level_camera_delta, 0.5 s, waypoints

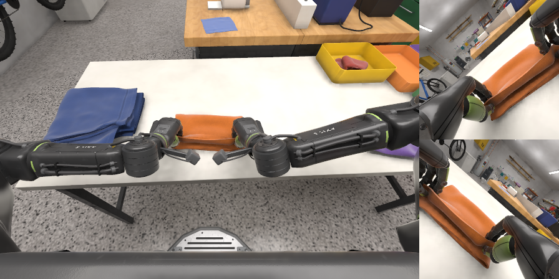R 88 473 330, -4 96 29, -14 -29 95, 4, tips 16 35 124, 21 54 126, 4 54 127, -13 48 122, -28 49 109. L -104 474 331, 3 95 30, -13 30 -95, 1, tips 15 -42 123, 21 -59 126, 4 -56 125, -13 -51 122, -27 -53 109. Base. Head 0 55. Camera 505, 0 82 57, 100 0 0

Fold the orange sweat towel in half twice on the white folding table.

R502499495483500498515t499495500i500511499m500511498r501518499l501515500 L499499495484500502514t500511501i501497499m500493500r500491500l500490500 B500500500 E498500
